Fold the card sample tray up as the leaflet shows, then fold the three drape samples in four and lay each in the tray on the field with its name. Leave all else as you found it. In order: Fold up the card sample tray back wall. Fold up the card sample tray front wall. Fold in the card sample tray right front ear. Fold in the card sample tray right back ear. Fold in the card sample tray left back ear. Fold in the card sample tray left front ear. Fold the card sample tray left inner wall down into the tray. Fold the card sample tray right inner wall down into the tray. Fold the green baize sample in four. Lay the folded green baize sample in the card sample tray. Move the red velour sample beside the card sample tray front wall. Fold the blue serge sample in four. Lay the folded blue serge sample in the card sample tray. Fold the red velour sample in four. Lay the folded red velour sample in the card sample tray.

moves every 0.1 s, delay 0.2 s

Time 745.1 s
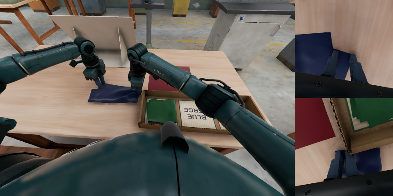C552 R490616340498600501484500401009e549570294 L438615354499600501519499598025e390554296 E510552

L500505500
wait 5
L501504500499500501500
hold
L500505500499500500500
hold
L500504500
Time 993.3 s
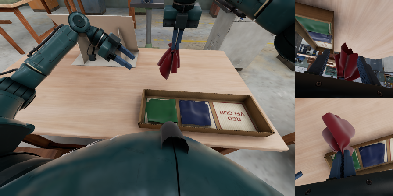C552 R527563353500600501598500481003e574525297 L484576350577563494508499600060e399569298 E510552

R500496500500518500500 L507496501499500492500
R501495500500518500500 L508495502500500492500e501504498
R501496500500517500500 L508495502500500492500
R501496500500518500500 L507495502499500492500
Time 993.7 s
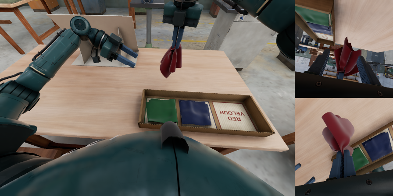C552 R528561353500600501590500455003e573524296 L487574351584553494508499600060e401572297 E510552

R500497500500518500500 L507495501499500492500
R500497500500518500500 L507495501499500492500
R500496499500518500500 L507495502499500492500
R501495499500518500500 L507496502499500491500
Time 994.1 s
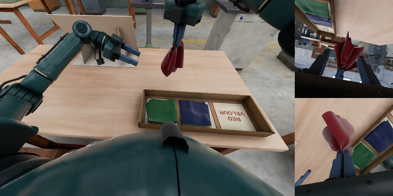C552 R528559352500600500575500434003e573523296 L490572352590543493508499600060e402574297 E510552

R501495499500518500500 L507495502500499491500
R500496500500518500500 L507495502499499492500
R500496500500518500500 L507495502499500492500
R500496500500517500500 L507495502499500492500
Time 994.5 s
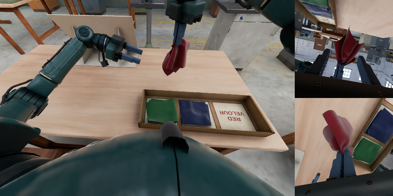C552 R528558352501600500555500417003e573522296 L493570353595532493507499600060e404578296 E510552

R500496499500517500500e500490497 L506496501499500492500
R500496499500518500500 L507495501499500492500
R501496500500518500500 L507495502500500492500
R501496500500518500500 L507495502500500492500
